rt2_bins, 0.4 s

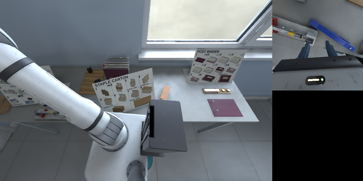R 471 -162 136, 1 0 -100, -89 -46 -1, 49. Base. Head -85 58. Camera -70 81 793, 5 -53 -85, -100 -9 0

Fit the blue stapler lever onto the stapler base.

0 110 124 128 128 129 73 145 128 128 128 128 128
